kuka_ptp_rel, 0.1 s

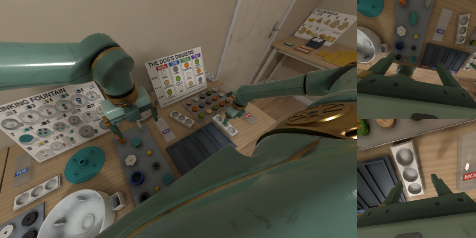R joints 33 87 -72 99 95 -58 29, 283 -526 56, 0 0 -100, 3 -100 0, 74. L joints 110 5 -101 102 -103 93 -113, 346 -45 309, 0 0 -100, 0 -100 0, 110. Torso joints 455. Base. Camera 95 -40 634, 50 -32 -80, -54 -84 0

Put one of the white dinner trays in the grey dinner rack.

R: PTP_REL {A1 -0.02, A2 -0.41, A3 0.00, A4 -0.09, A5 -0.36, A6 -0.08, A7 0.41}
